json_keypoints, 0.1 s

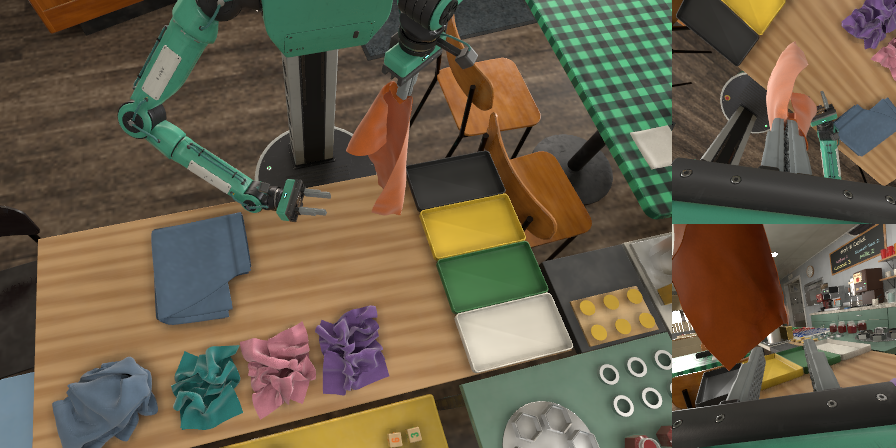R 491 -97 176, 44 86 26, 89 -46 0, 42. L 493 60 596, -1 0 -100, 50 -86 -1, 2. Base. Camera 1034 -239 1293, -39 13 -91, 25 97 3
{"right": {"points": [437.4, -199.7, 144.3, 462.9, -82.5, 175.6, 518.1, -110.9, 175.6]}, "left": {"points": [493.9, 59.5, 716.0, 498.9, 50.1, 596.0, 487.6, 69.5, 596.1]}, "base": [0.0, 0.0, 0.000]}

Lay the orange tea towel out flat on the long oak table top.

{"right": {"points": [440.8, -193.9, 145.8, 466.3, -76.7, 177.1, 521.5, -105.2, 177.2]}, "left": {"points": [493.9, 59.6, 716.1, 499.1, 49.9, 596.1, 487.4, 69.9, 596.2]}, "base": [-0.1, 0.0, 0.000]}
